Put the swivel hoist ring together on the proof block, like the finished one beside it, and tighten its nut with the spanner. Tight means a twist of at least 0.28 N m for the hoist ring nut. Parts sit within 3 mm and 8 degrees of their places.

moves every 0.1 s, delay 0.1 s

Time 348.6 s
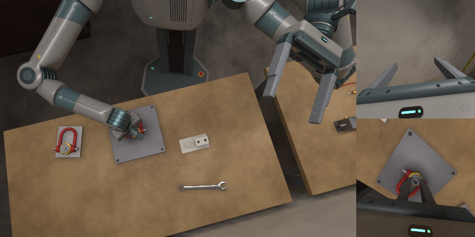C578 R445765290500600500444500417030e370691329 L559617277464507407414460531128e631680329

R499499502500431500500e499485496
R500499501500431500500
R499499501500431500500
R500499501501431500500
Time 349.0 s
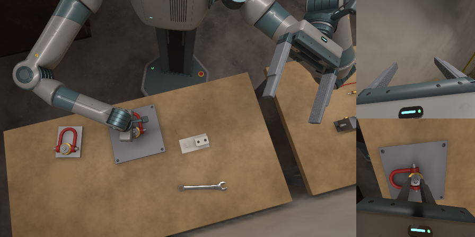C578 R445765290500600499521499402030e370686328 L559617277464507407414460531128e631680329

R499499501501431500500
R499499501500431500500
R499499501500432500500
R499499501500432500500
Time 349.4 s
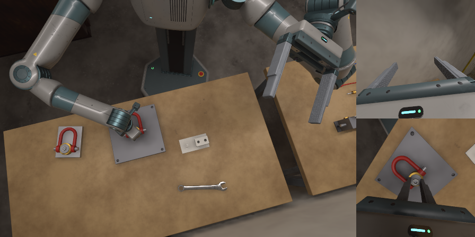C578 R445765290500600500585500447030e370683327 L559617277464507407414460531128e631680329

R500499501500431500500
R499499502500435500500
R499499502500453500500
hold
